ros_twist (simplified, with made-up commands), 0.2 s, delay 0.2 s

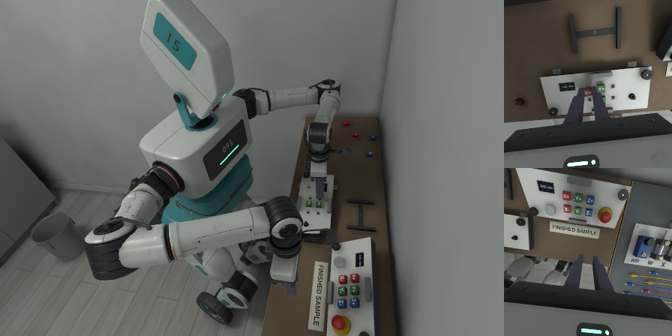R 468 -230 169, 0 0 -100, 32 -95 0, 23. L 376 153 69, 0 1 -100, 35 -94 -1, 19. Base. Camera 664 -516 868, -48 57 -67, 84 53 -16

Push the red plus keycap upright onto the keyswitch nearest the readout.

right_twist: {linear: {x: 0.000, y: 0.000, z: 0.000}, angular: {x: 0.00, y: 0.00, z: 0.00}}
right_gripper: {position: 0.023}
left_twist: {linear: {x: 0.000, y: 0.000, z: 0.000}, angular: {x: 0.00, y: 0.00, z: 0.00}}
left_gripper: {position: 0.009}
cmd_vel: {linear: {x: 0.000, y: 0.000}, angular: {z: 0.00}}
